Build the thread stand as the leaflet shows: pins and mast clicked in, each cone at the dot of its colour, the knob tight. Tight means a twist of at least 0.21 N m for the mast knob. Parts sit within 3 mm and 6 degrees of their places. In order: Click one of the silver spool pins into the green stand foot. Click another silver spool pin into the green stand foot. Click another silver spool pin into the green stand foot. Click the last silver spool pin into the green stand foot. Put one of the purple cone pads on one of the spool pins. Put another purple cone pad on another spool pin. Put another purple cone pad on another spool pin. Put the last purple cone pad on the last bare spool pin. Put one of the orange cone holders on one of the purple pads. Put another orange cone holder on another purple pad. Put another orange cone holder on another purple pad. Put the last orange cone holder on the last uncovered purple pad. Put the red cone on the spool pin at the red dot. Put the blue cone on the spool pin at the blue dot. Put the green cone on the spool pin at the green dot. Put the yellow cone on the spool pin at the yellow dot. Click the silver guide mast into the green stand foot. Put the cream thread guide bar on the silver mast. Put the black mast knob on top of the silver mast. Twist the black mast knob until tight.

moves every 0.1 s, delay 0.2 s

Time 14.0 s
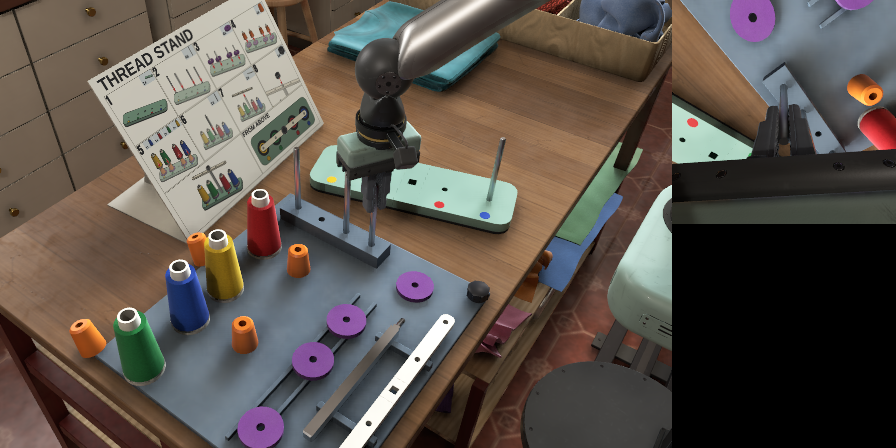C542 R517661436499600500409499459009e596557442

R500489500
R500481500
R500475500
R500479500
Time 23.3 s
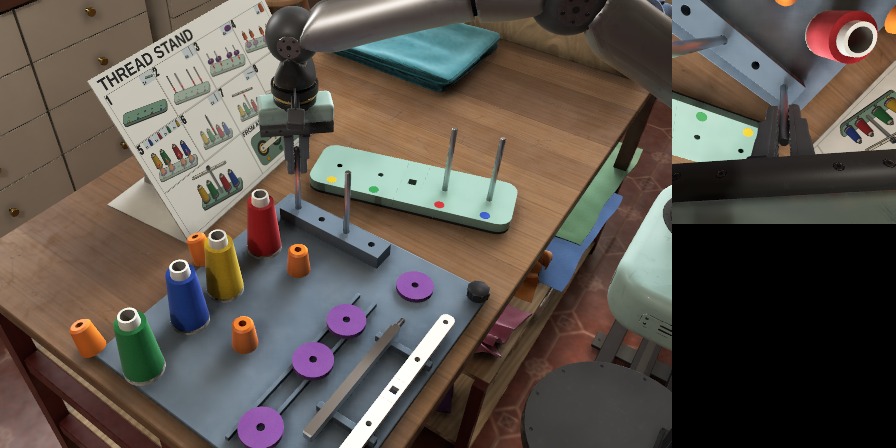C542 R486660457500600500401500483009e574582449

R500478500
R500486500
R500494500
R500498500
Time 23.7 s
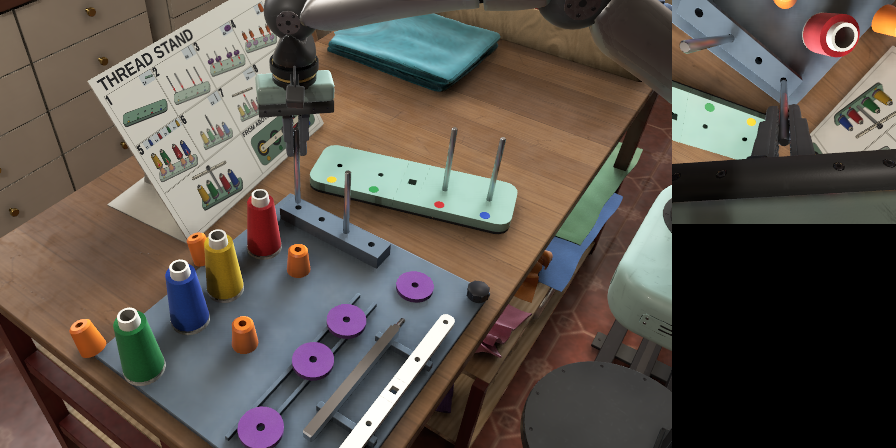C542 R486651457499600500401499483009e576579449

hold
hold
R503499505
R507498513
R514497525
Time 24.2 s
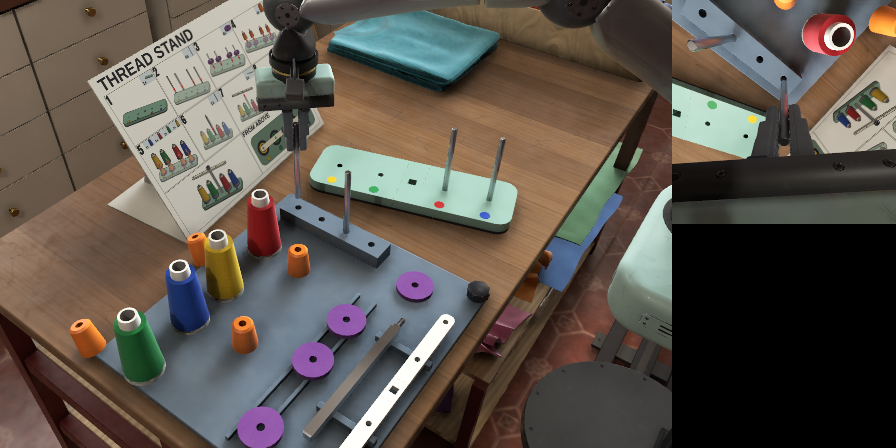C542 R486649457500600500401500483009e576579449

R519496534
R523498541
R525502543
R524506542
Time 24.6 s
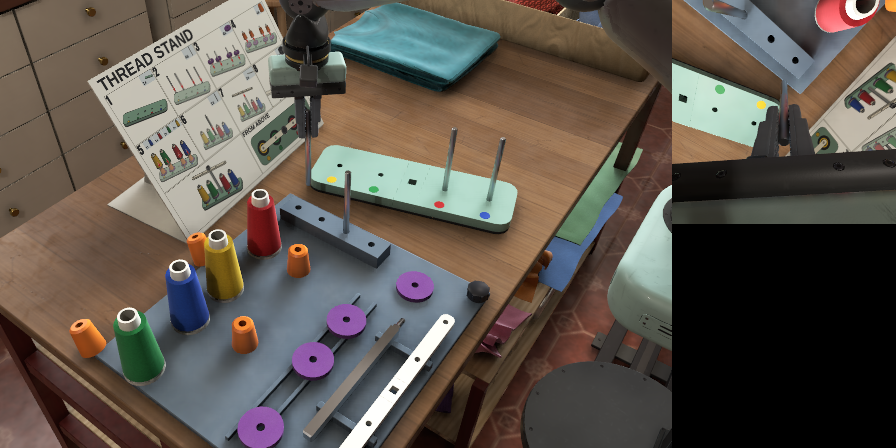C542 R492648467499600500401499483009e580574453

R521507537
R515507527
R510504516
R504502507
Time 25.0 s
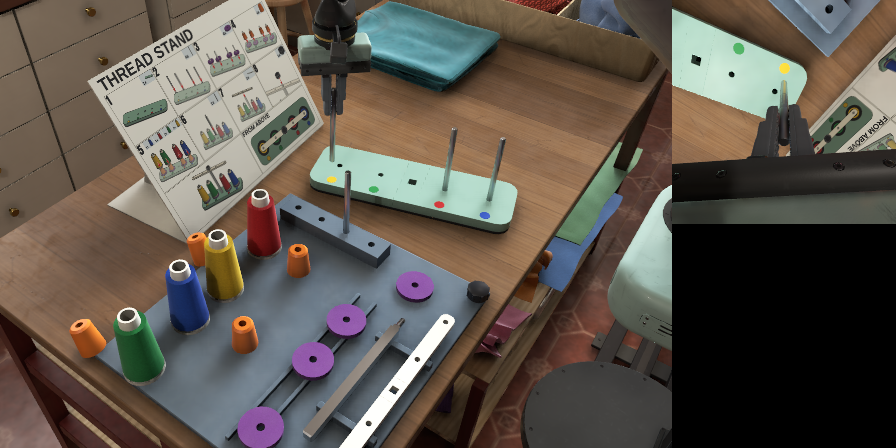C542 R501650486499600500401499483009e586569461

hold
hold
hold
R500503500
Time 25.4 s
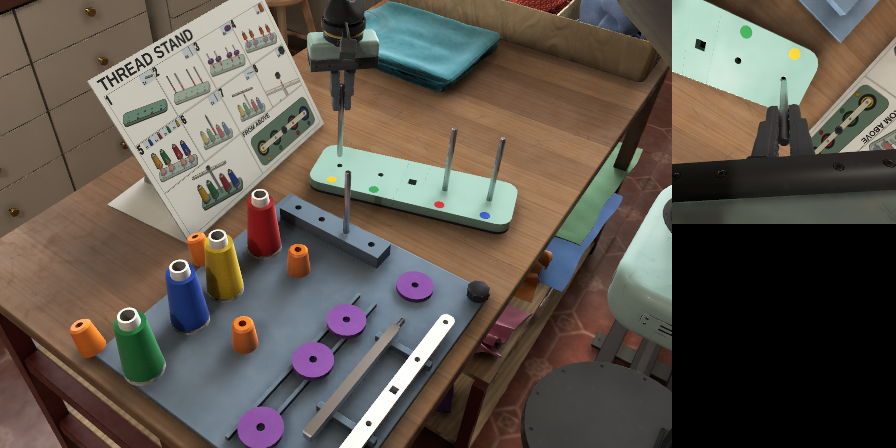C542 R504652490500600500401500483009e587569462

R500507501
R501509501
R500508501
R500508500
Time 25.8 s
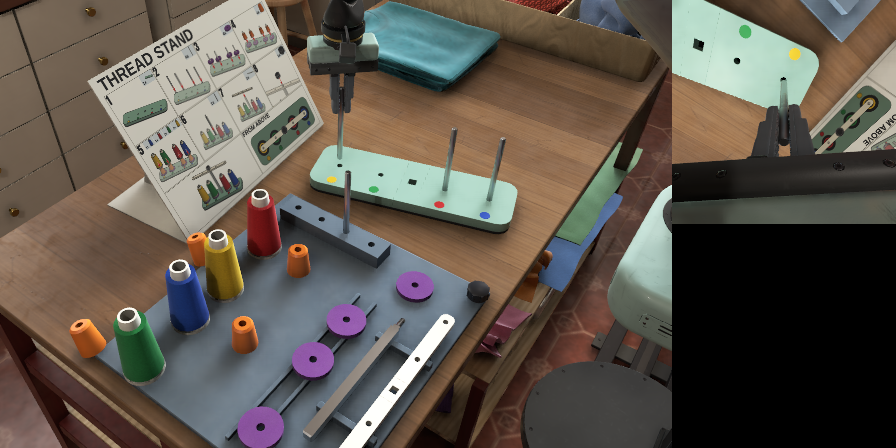C542 R504653490500600500401500483009e586569463

R500508500
R500509500
R500510500
R500511500
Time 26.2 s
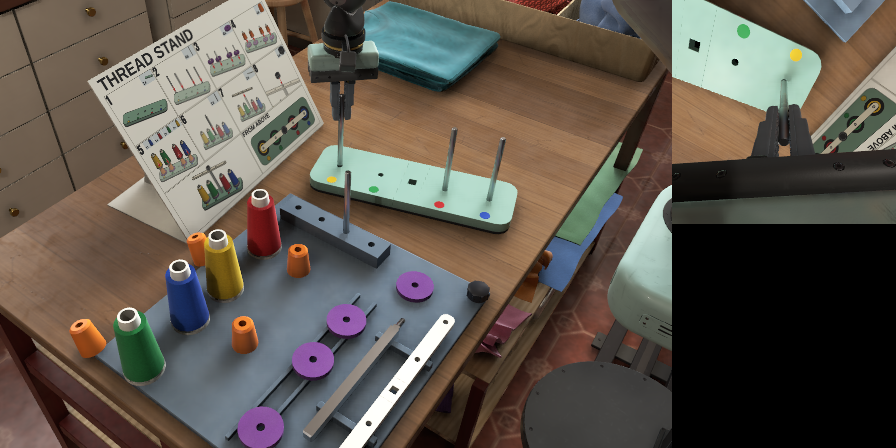C542 R504657490500600500401500483009e586570463

R500511500
R500513500
R500511500
R500511500
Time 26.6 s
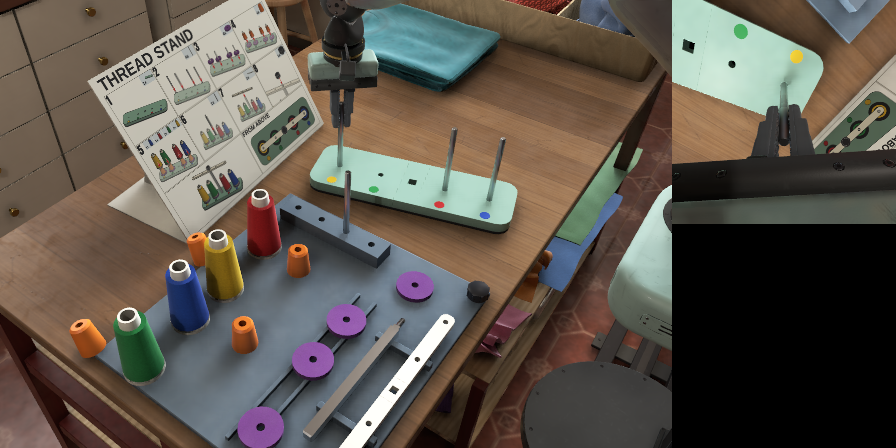C542 R504661490500600500401500483009e585571463

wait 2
R500505500
R500503500
R500500500
R500498500
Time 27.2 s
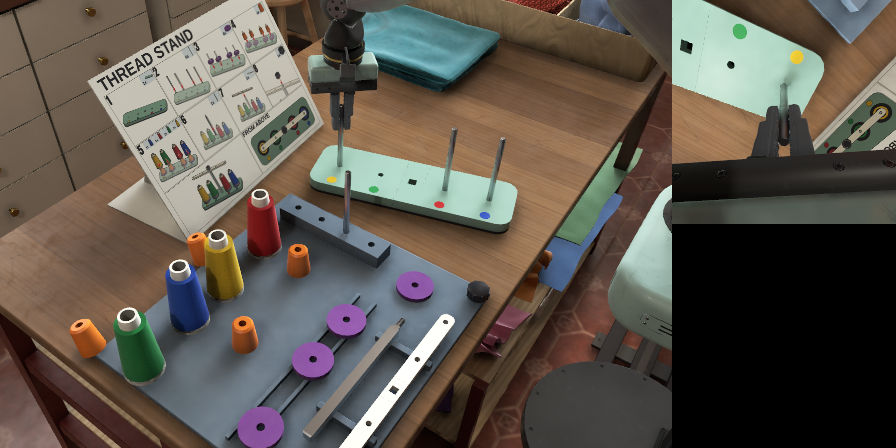C542 R504662490499600500401499483009e584572463

hold
hold
R500498500500500500525
hold
hold
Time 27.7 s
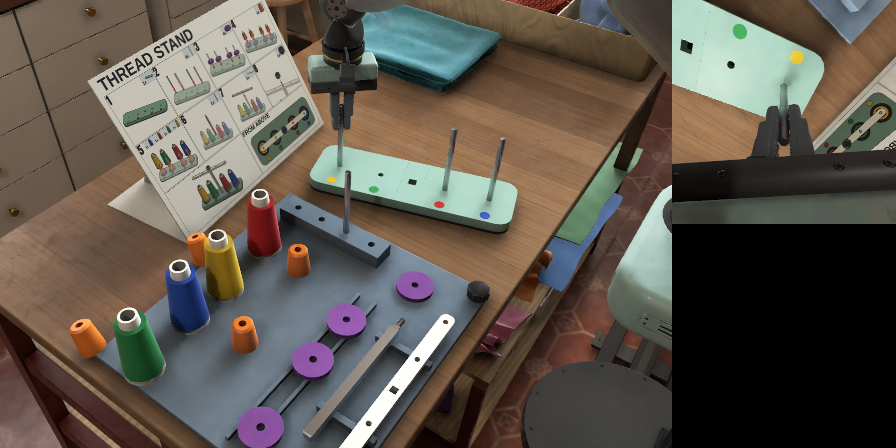C542 R504662490500600500401500483009e585572463

hold
R500497500
R500490499
R500479497
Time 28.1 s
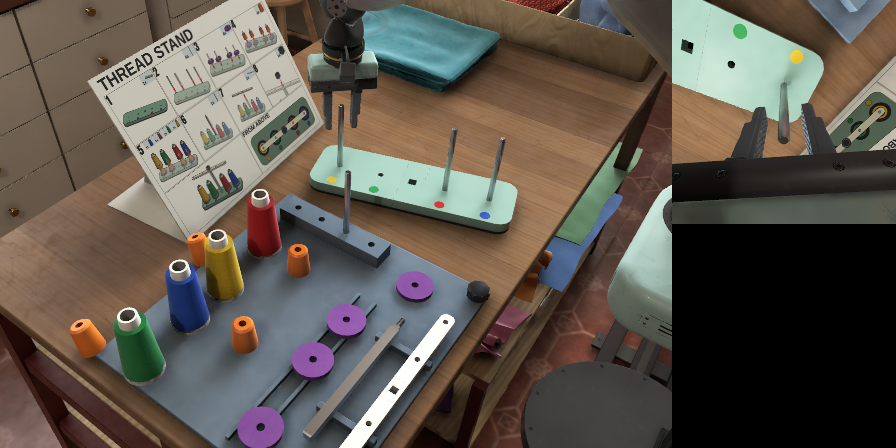C542 R504661490500600500401500483034e585571463

R500468494500501499500
R501466487500503499500
R501472476500504500500
R502481463500506500500
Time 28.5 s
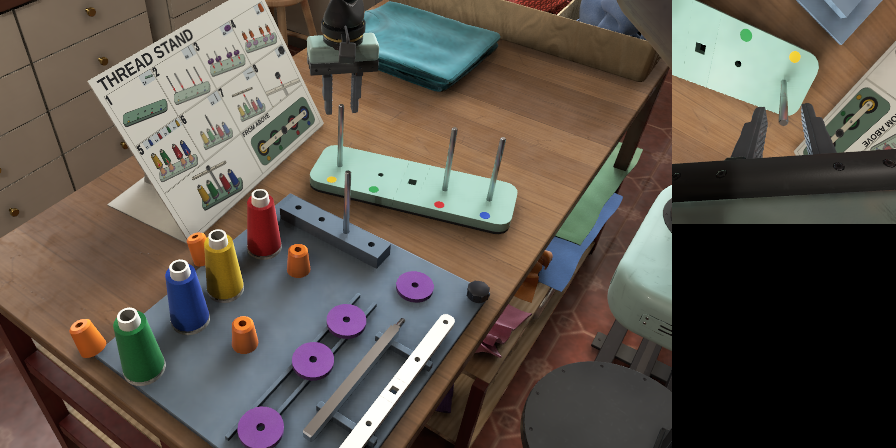C542 R504650488500600500401500485034e586569462

R502487453500508500500
R502493447500508500500
R502498445500508500500
R502502447500508500500
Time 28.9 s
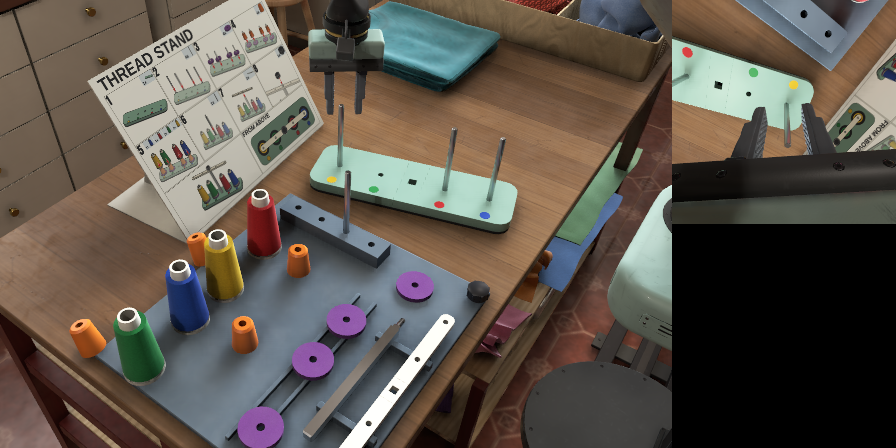C542 R505642471500600500400500495034e591563454

R502505451500508500500
R502506460500507499500
R501505473500504499500
R501503486500502500500
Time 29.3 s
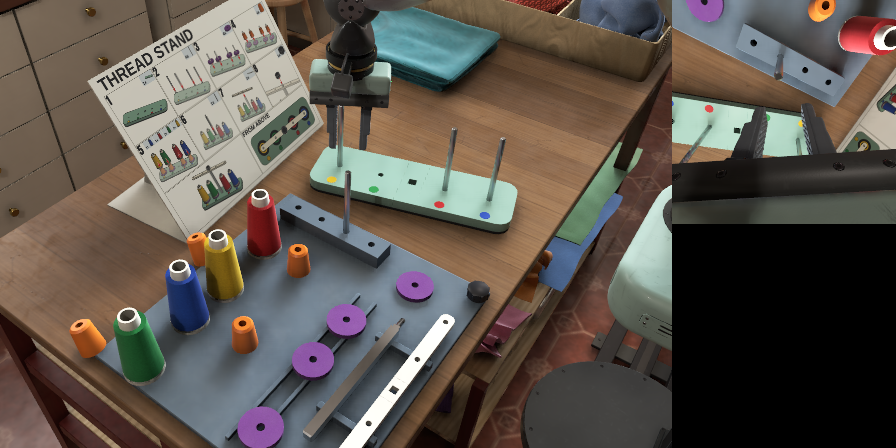C542 R507644449500600501400500507034e593559443

R500501495
hold
hold
hold
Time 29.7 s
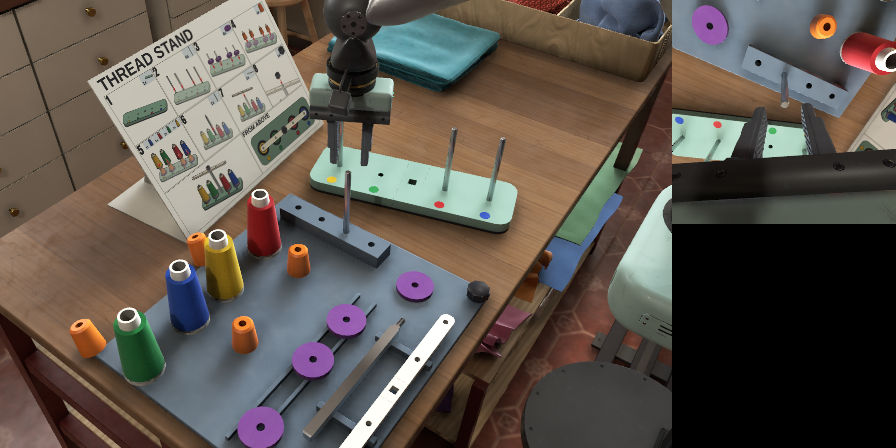C542 R507645443500600501400500510034e593559440

R500505500
R500513500
R500523500499500500500
R500529500
R500527500
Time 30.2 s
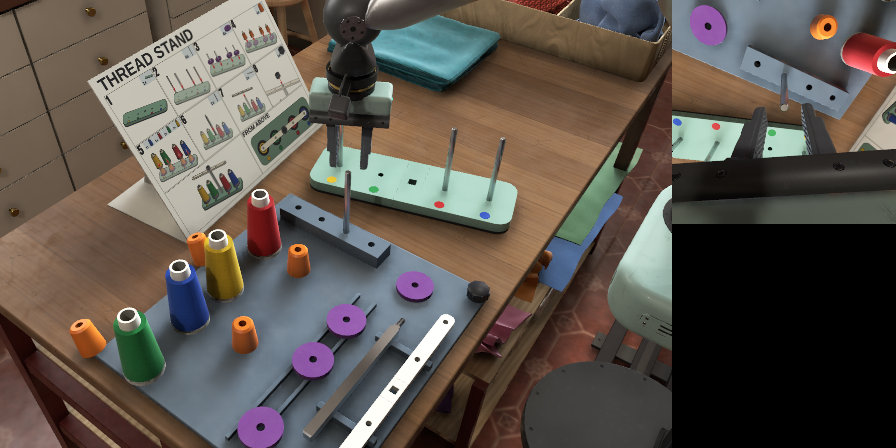C542 R507647443500600501400500510034e593560440

R500521500
R500514500
R500507500
R500504500
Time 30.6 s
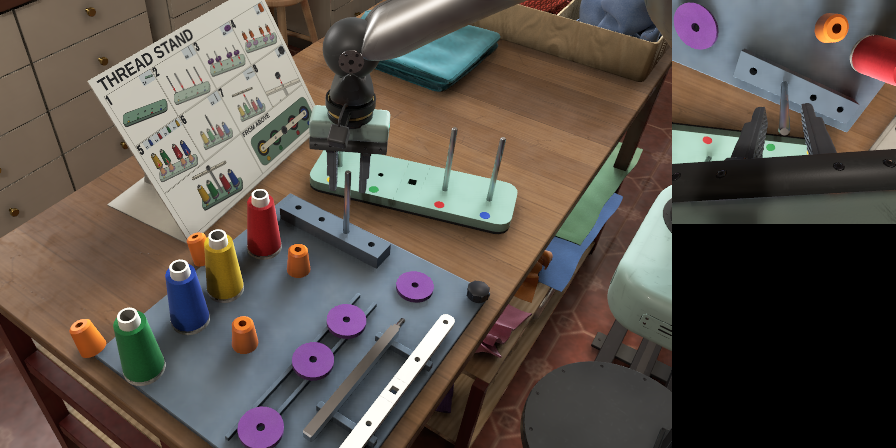C542 R507659443500600500400500510034e589563440

hold
R500501500
R500500500500500500466
R500500500
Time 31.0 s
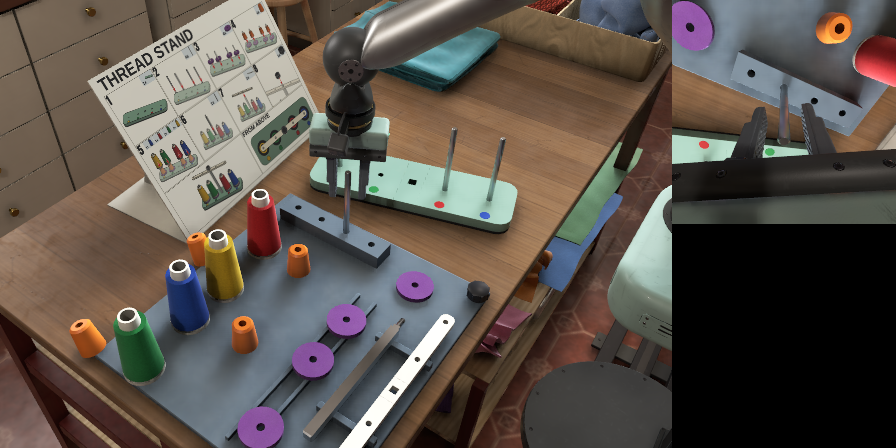C542 R507661443500600500400500510034e588564440

hold
hold
R500499500
R500495500
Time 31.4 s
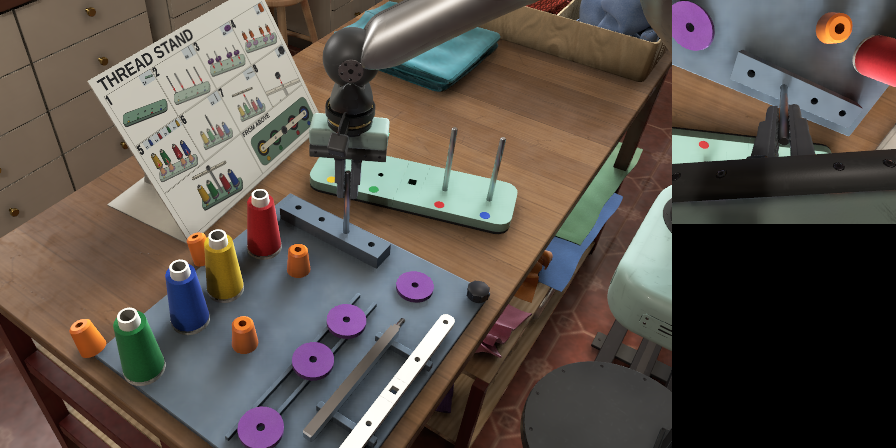C542 R507661443500600500400500510009e588564440

R500489500
R500481500
R500475500
R500478500
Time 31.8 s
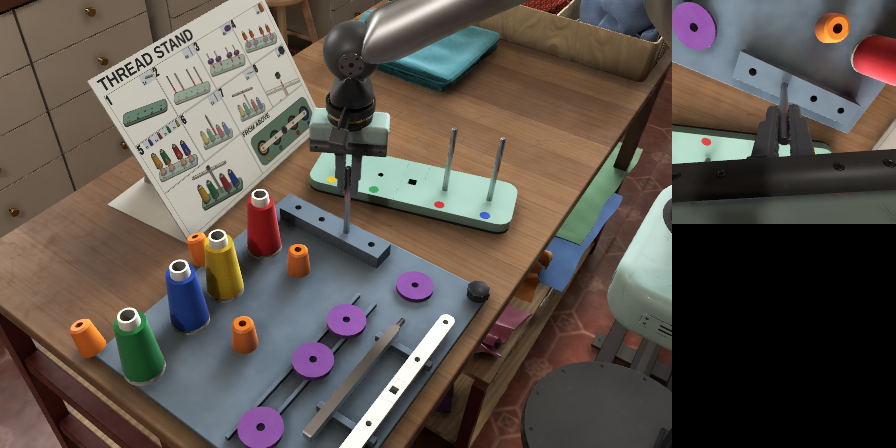C542 R507658443500600500400500510009e589563440

R500486500
R500493500
hold
R500500500
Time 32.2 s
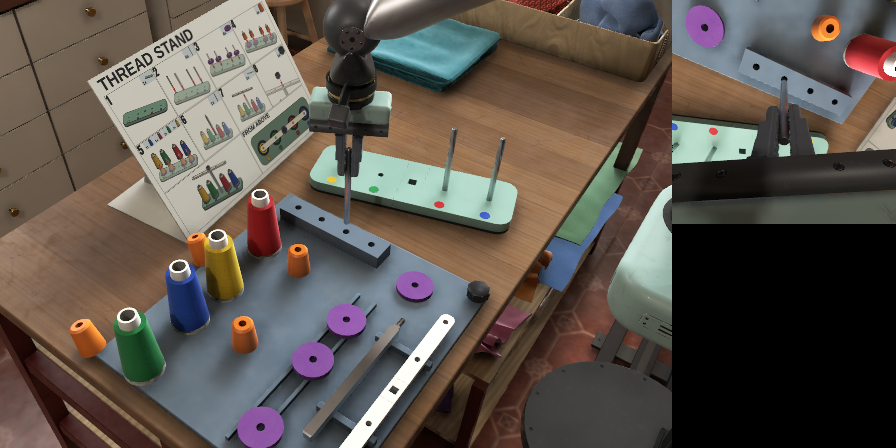C542 R507650443500600500400500510009e592560440

hold
R500500501
R502499505
R505498511
R509496522
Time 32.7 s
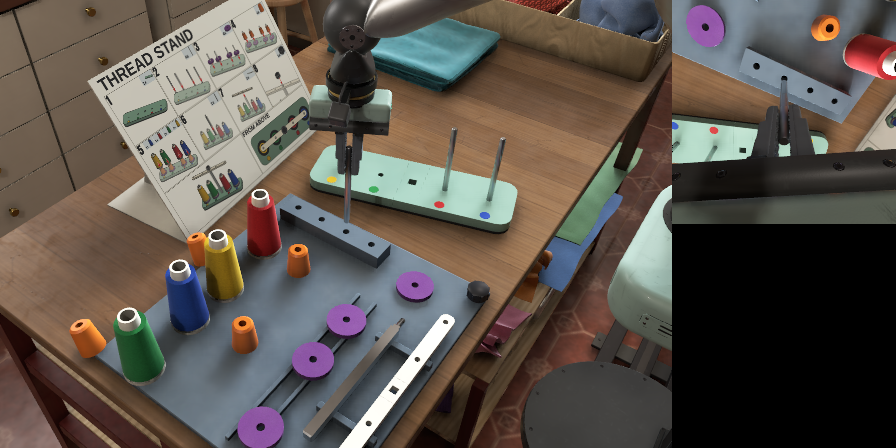C542 R507649443500600500400500510009e592560440

R513495532
R517497539
R518498543
R518502545
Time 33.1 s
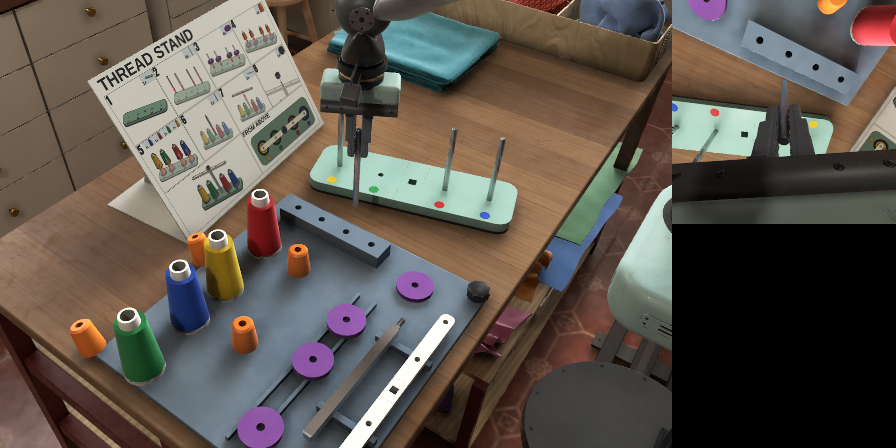C542 R511648455500600500400500510009e595558444

R518505544
R517507540
R515507535
R511506525
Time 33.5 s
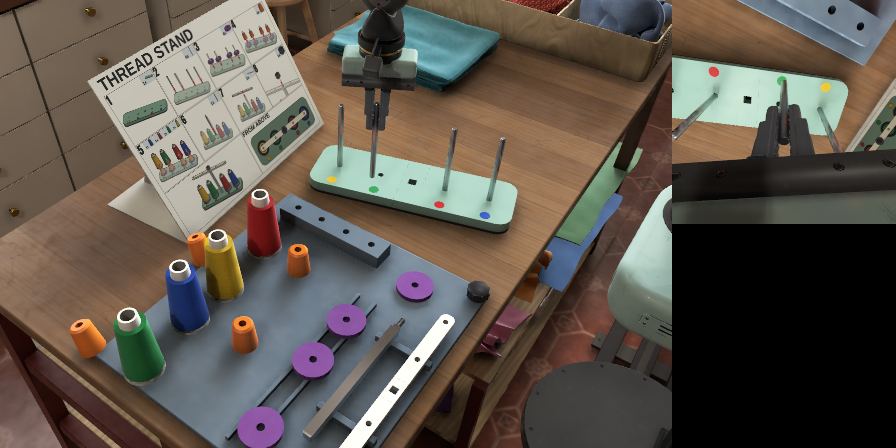C542 R519649474500600500400500510009e599555451

R507504515
R503502506
hold
hold
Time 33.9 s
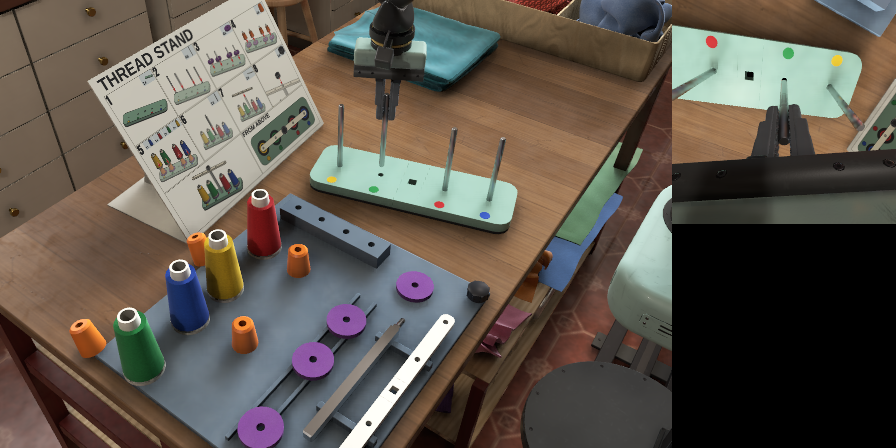C542 R523651483500600500400500510009e600555455

R499503501
R499507501
R500509501
R501508500
R500508500
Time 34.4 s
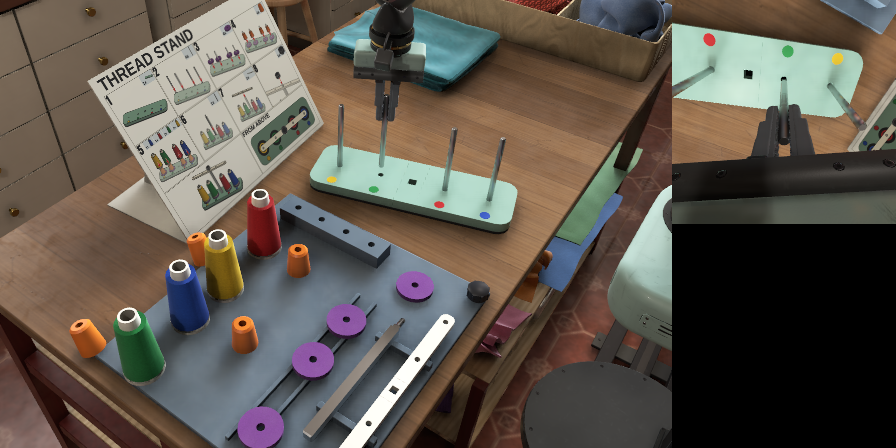C542 R523653484500600500400500510009e599556456

R500508500
R500509500
R500510500
R500511500
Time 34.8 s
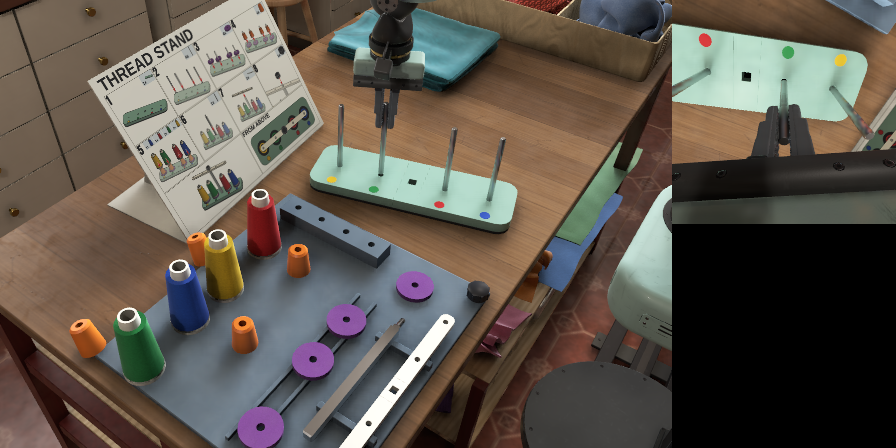C542 R523657484500600500400500510009e598557456

R500511500
R500512500
R500511500
R500511500
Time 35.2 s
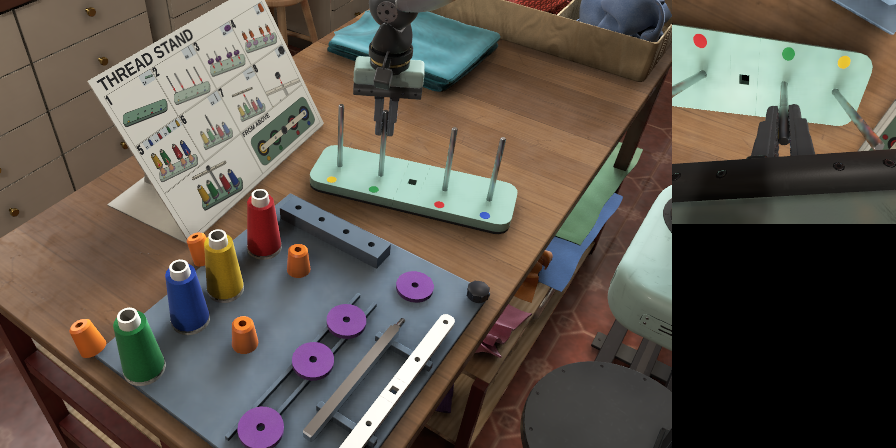C542 R523660484500600500400500510009e597558456

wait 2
R500505500
R500503500
R500500500
R500498500
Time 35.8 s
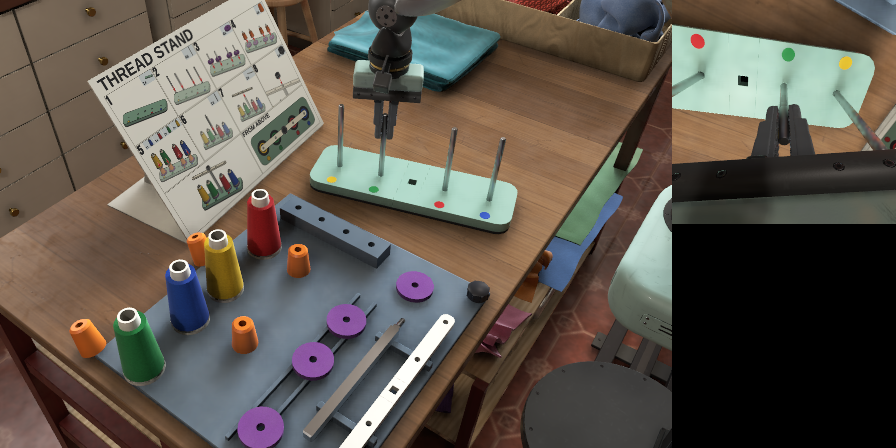C542 R523662484500600500400500510009e596558457

hold
hold
R500498500501500500525
hold
hold
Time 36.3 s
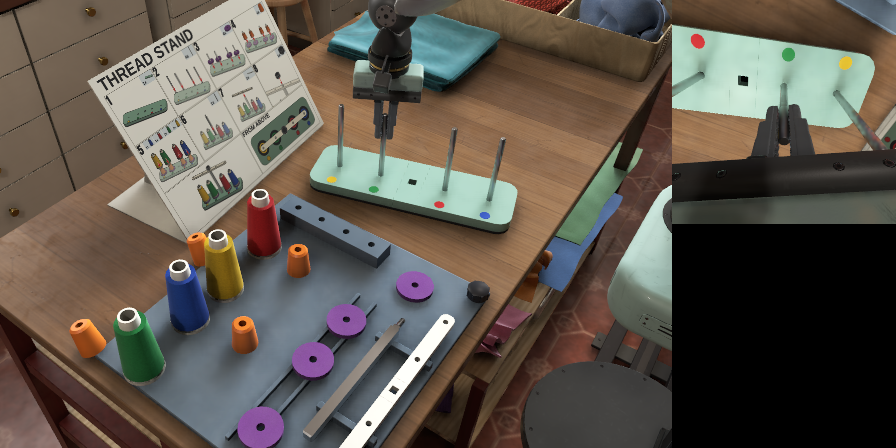C542 R523662484500600500400500510009e596558457

hold
R500497500
R500490500
R500479498499500500500
R499469494
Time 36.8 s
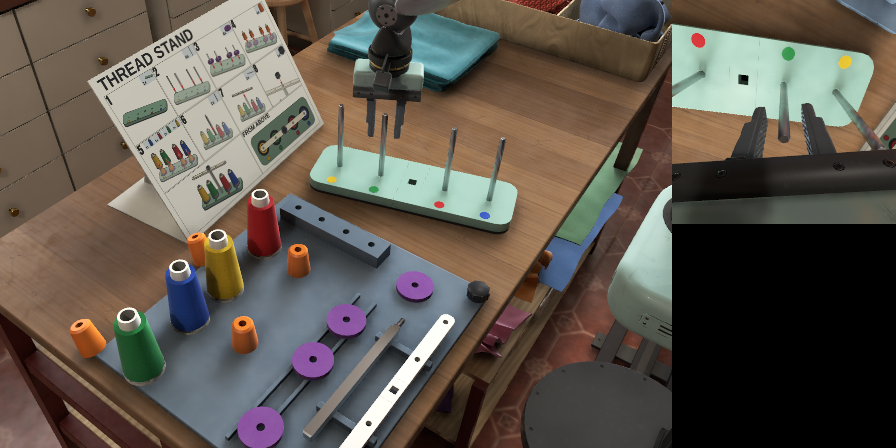C542 R523661484500600501400500510034e597558456

R496468486498499500500
R493476475496499500500
R489487464494499501500
R486497453493498501500
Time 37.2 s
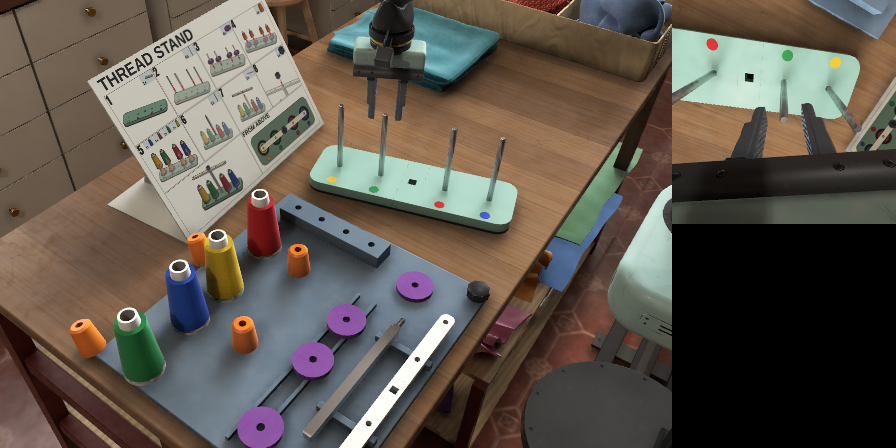C542 R522649481500600499400500509034e601555454

R484503447492497500500
R484507445491497500500
R484508446491497501500
R485509446491497501500
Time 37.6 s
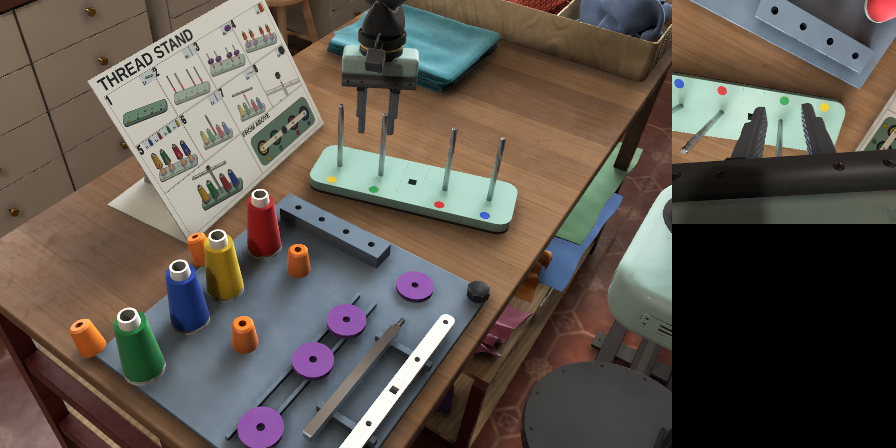C542 R517646462500599489400500506034e599555451

R484510446492498501538
R484511446492498501500
R485513447491497500500
R486515448491497500500
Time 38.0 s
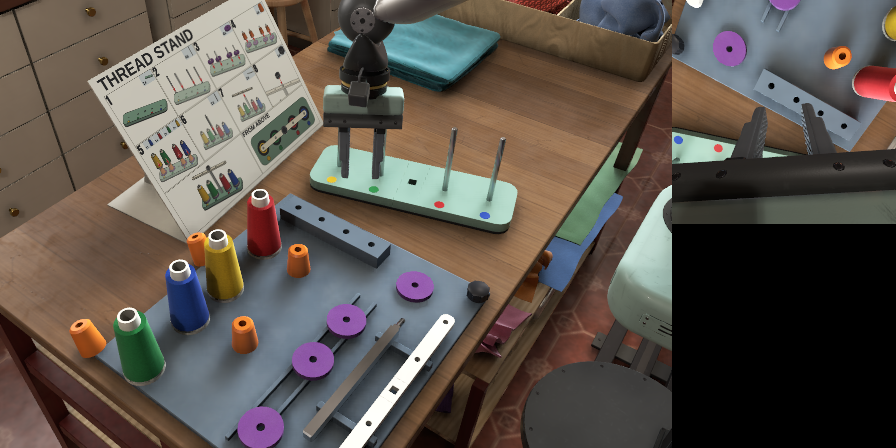C542 R510650437500597476400500502046e594559447

R485517448492498501500
R485518448492498501500
R485519449492498500500
R486520450491498500500
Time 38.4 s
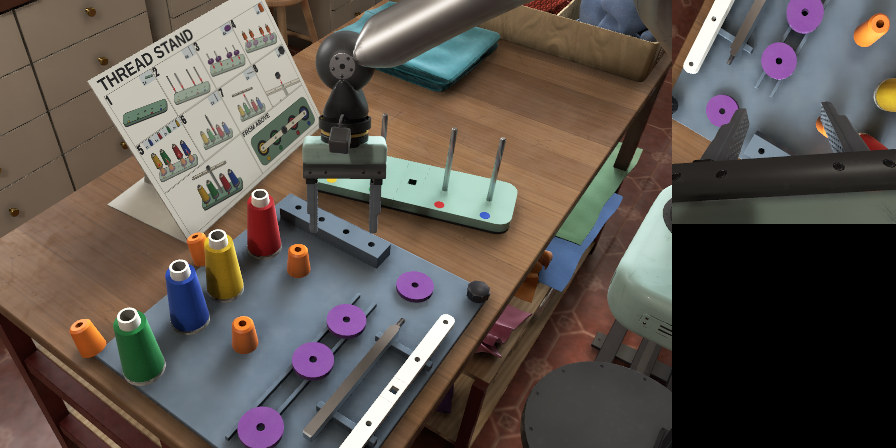C542 R504657414501593464400500498072e586566442

R487521452492498500500
R487521455493498500500
R489518463494498500500
R493512476496499501500
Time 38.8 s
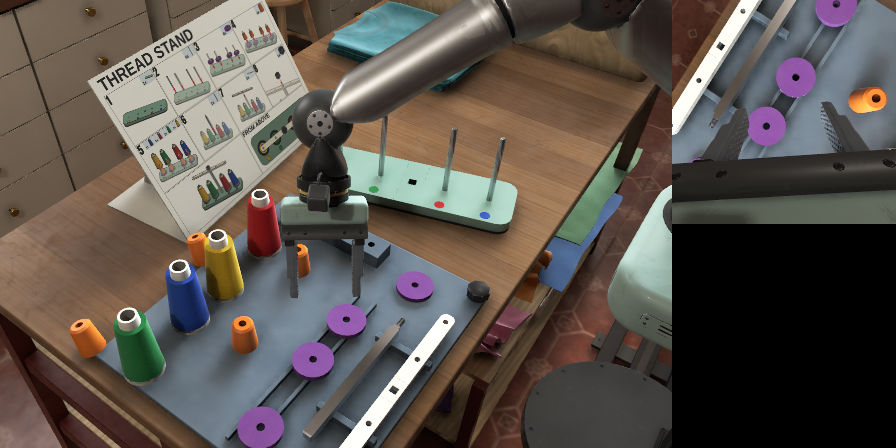C542 R499665392503588453400501495072e577576437

R496506488497499501500
R499502495
hold
hold
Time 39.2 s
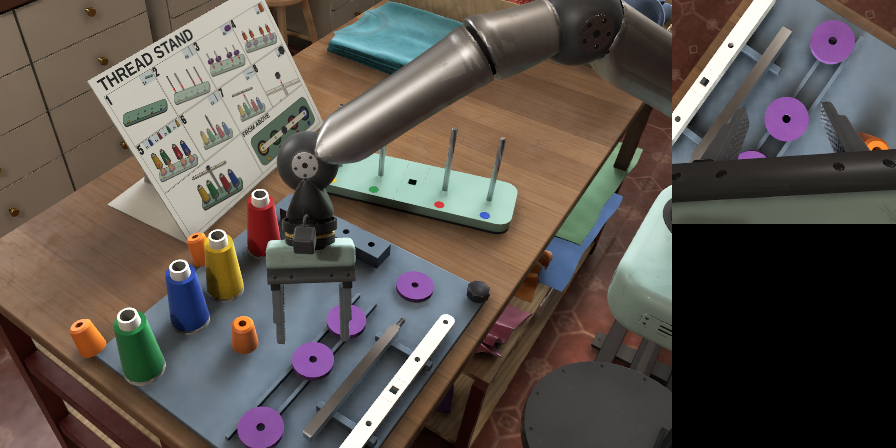C542 R496671380504585448400500492072e573584434

hold
R500507500
R500515499
R500523499
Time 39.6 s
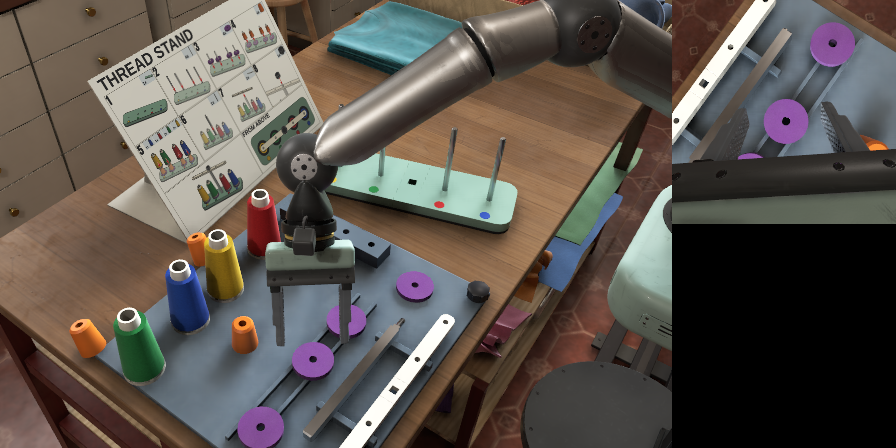C542 R496671380504585447400500492072e573585434

R500525499
R500520500
R500512500
R500506500
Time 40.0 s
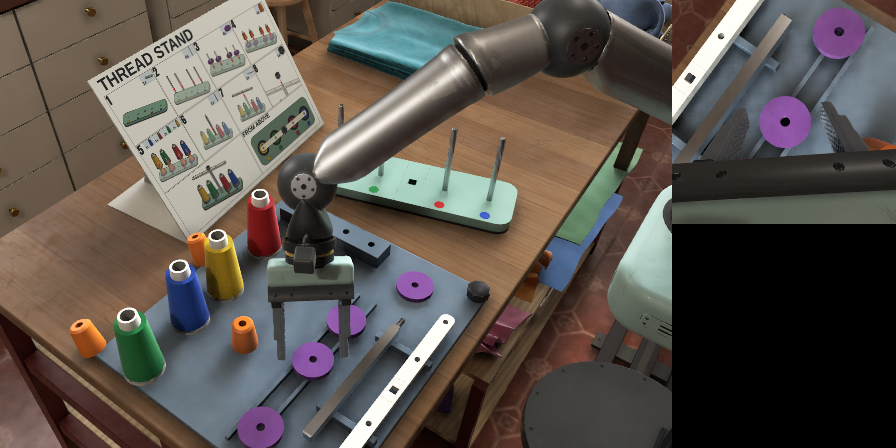C542 R496680379504585447400500492072e570589433

R500503500
hold
R500500500500501500460
R500500500500501500460
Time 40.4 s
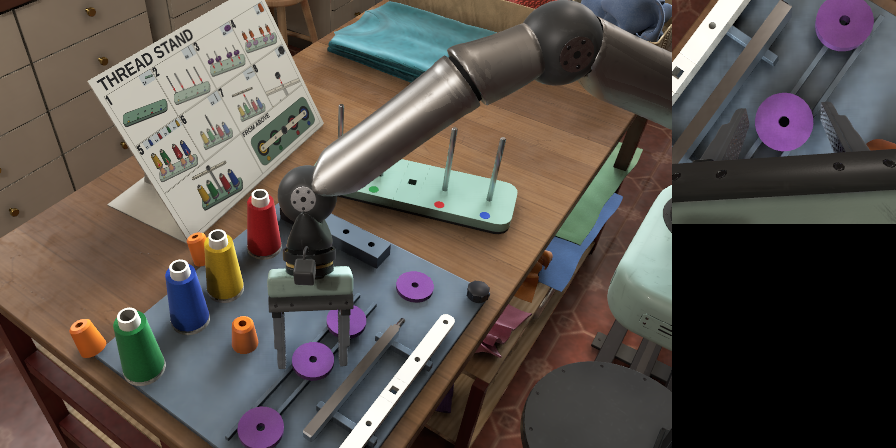C542 R496684379504585447400500492072e569591433

R500500500500500500460
R500500500500499500490
R500499500500500500490
R500495500500500500490
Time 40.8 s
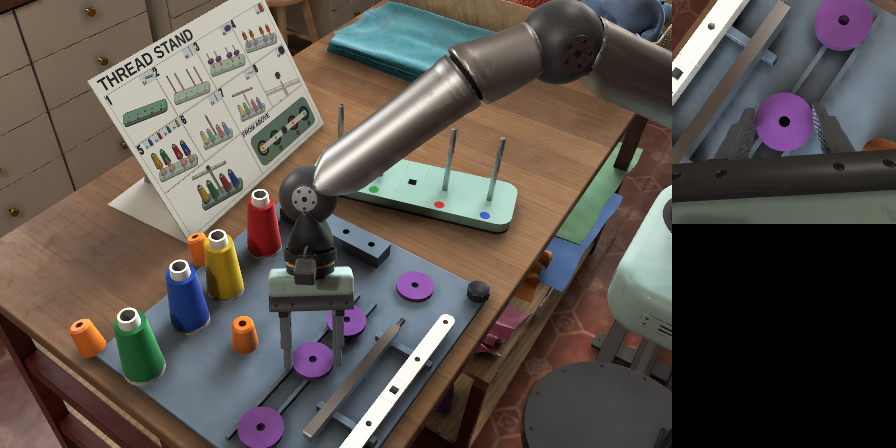C542 R496684379504585447400500493056e569591434

R500489500
R500482500
R500476500
R500479500
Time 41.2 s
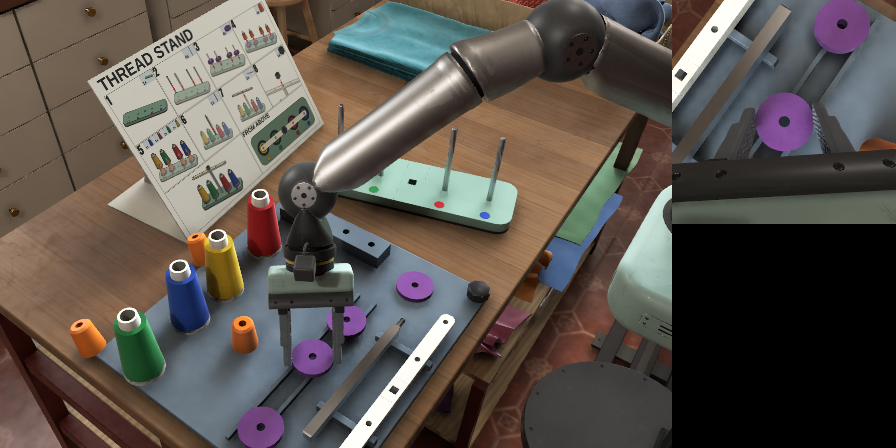C542 R496681380504585447400500492056e570589434

R500487500
R500493500
hold
hold
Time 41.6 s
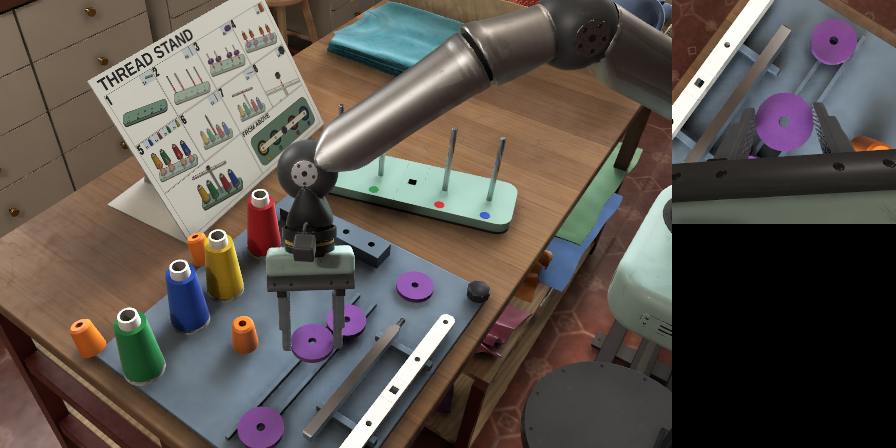C542 R496673380504585447400500492056e572585433

R500501500
R501500501
R503497505
R507492512500501500500
R513484523500502500500
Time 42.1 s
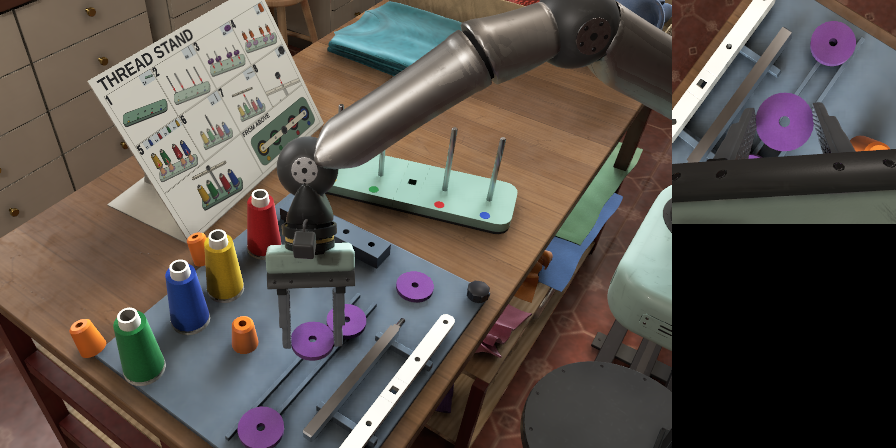C542 R496672380504585447400500492056e572585434

R518478533500502499500e519472522
R521475539500502499500e523470524
R523475542501502500500e526469523
R525476543501502500500e528471521
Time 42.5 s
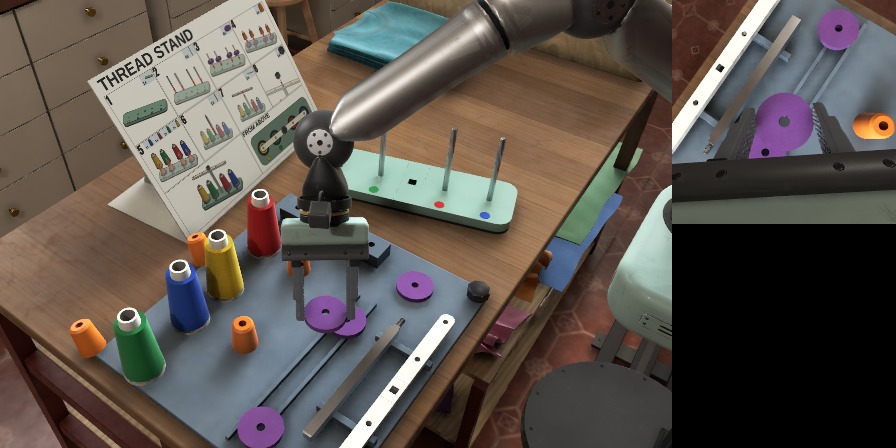C542 R501666389503585447400500495056e578576440

R525478544500502499500e528474519
R525479544500502499500
R525480544500503499500
R525482545500503499500
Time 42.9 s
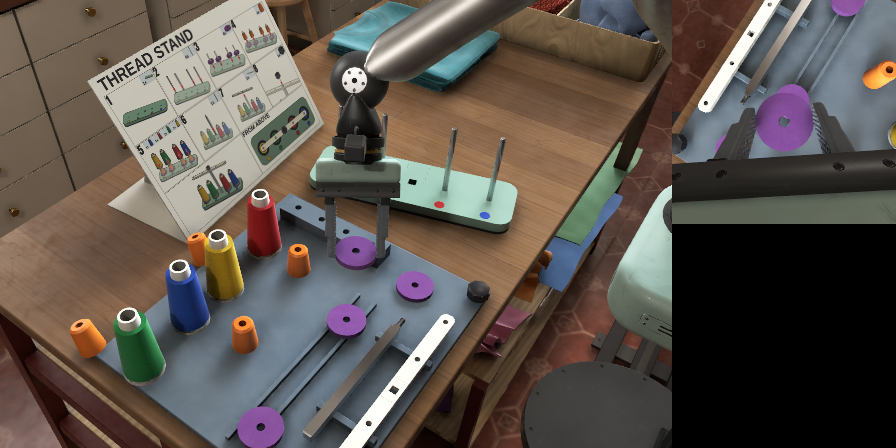C542 R511656408500585447400500499056e590563450

R526484546500502500500
R526486547500502500500
R526487547500503499500
R526490547500503499500
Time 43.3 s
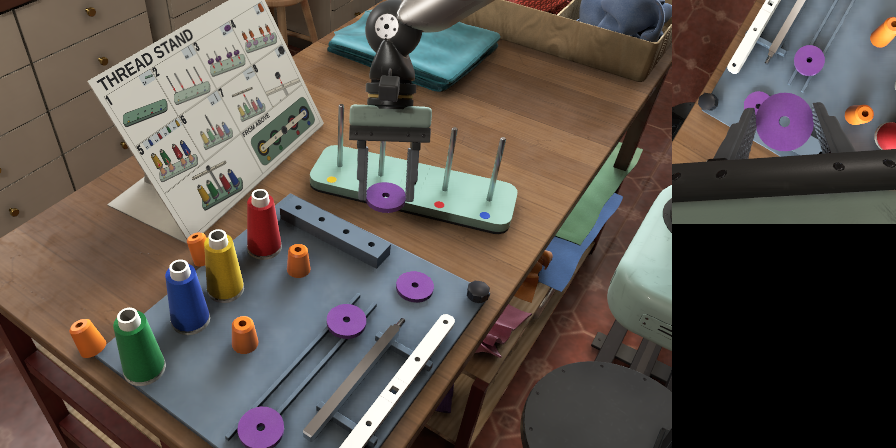C542 R522648428498585447400500503056e602554456

R527492546500502500500
R525494545500502500500
R523495541500502499500
R517497530500502499500
